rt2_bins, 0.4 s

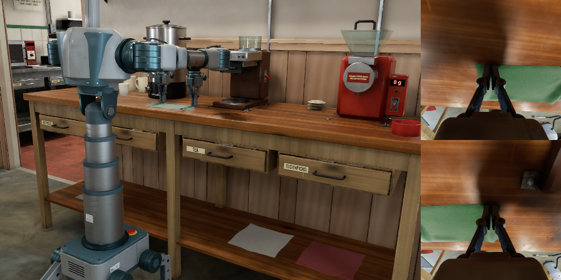R 564 -84 922, 0 0 -100, 6 -100 0, 2. L 554 108 922, 0 0 -100, 6 -100 0, 2. Base. Camera -1061 -1145 1226, 83 49 -25, 51 -86 1

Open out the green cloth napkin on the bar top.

0 127 128 133 128 128 130 255 127 128 134 128 128 128 254 128 128 128
